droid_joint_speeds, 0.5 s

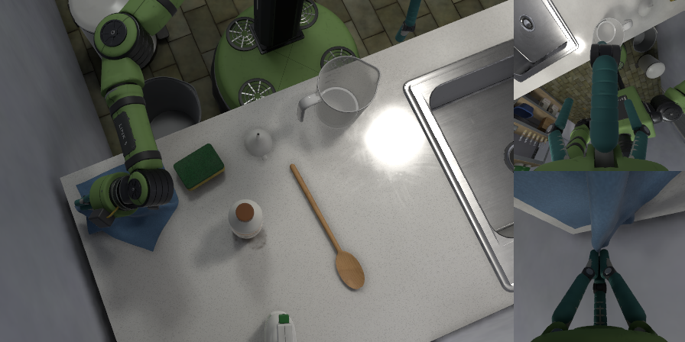R joints 64 66 -60 65 33 -103 71, 420 -684 979, -27 -68 -68, 93 0 -37, 3. L joints 143 -12 -106 37 143 -115 54, 409 -61 1323, 0 0 -100, 0 -100 0, 102. Torso joints 729. Camera 711 -426 2055, -20 8 -98, 39 92 0

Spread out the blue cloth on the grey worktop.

[-0.05, 0.01, -0.07, -0.13, 0.20, 0.09, 0.16, 0.98, 0.00, 0.00, 0.00, 0.00, 0.00, 0.00, 0.00, 0.00, 0.000]
